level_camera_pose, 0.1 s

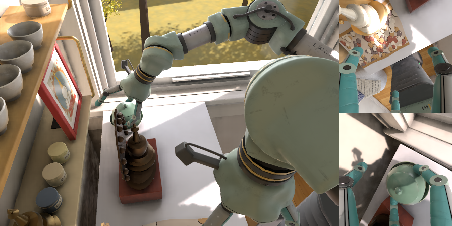R -149 545 516, -52 85 -6, 85 53 8, 103, tips 0 -74 147, 47 22 150, -48 22 149. L 105 372 134, 0 100 0, -14 0 99, 142, tips 0 82 147, 71 -41 147, -71 -41 147. Camera 623, 1 73 68, 100 -1 0
R463636379448585494585553508103t500500500i500500500m500500500 L526593284500600500486500599142t500500500i500500500m500500500

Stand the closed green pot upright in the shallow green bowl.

R463637379448585494585553508088i478496498m522496498
